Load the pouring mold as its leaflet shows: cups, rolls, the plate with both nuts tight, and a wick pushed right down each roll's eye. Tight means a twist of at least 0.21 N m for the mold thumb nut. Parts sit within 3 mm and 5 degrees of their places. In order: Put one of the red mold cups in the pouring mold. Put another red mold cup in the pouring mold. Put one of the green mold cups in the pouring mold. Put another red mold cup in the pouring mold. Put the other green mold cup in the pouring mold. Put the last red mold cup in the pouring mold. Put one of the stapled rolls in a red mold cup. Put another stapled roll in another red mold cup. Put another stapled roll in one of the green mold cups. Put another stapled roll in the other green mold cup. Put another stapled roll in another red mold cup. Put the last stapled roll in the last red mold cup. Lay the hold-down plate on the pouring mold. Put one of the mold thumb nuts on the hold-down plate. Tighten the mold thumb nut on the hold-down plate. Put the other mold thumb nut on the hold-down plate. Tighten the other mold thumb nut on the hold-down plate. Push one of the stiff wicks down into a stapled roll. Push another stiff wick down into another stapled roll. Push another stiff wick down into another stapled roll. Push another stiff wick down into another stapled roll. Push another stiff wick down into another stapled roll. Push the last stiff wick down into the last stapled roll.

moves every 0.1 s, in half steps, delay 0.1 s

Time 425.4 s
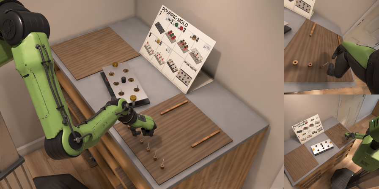C543 R500755463500600500597500523009t517530606i518565608m506543574r490541566e442682396

R497530510500488500500
R498528504500492500500
R500516500
R500506500500498500500
R500500500
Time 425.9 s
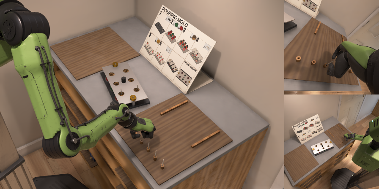C543 R500762465500600500595500530009t517530606i518565608m506543574r490541566e439686399

hold
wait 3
Rt500505500i500495500
hold
Ri500495500
Ri501495500
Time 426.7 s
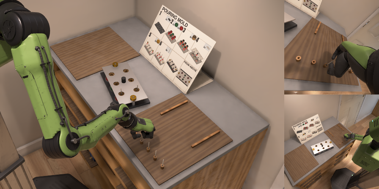C543 R500762465500600500595500531004t517533606i518561608m506543574r490541566e439686399

Ri500495500
Rt500501500i500495500
Rt500502500i500495499
Rt501503500i501495499
Rt500503500
